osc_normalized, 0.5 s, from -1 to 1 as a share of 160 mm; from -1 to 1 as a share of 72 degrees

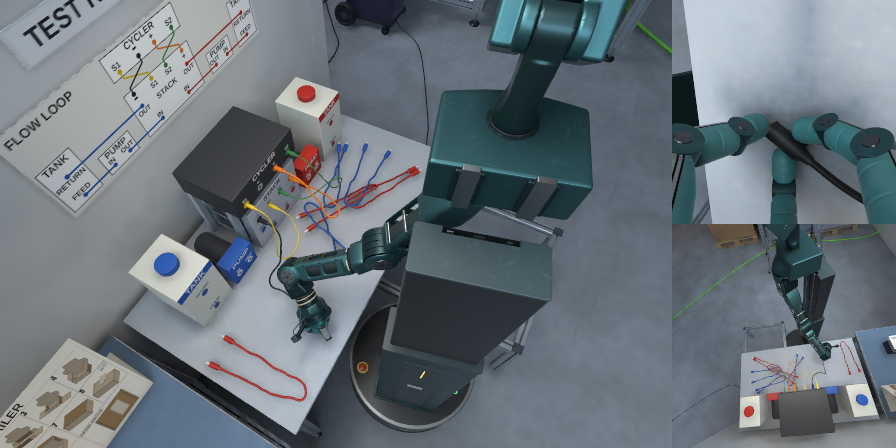R -111 309 836, -14 -15 -98, 66 72 -21, 19, tips 0 -22 152, 14 8 152, -14 8 151. Base. Camera -410 102 2055, 47 18 -86, 26 -96 -6

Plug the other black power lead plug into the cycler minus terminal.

[-0.010, 0.013, 0.076, -0.012, 0.019, -0.350, 0.96, 0.000, 0.006, -0.003, -0.007, -0.003, -0.006, 0.010, -0.006, -0.006, 0.000, 0.000, 0.000]
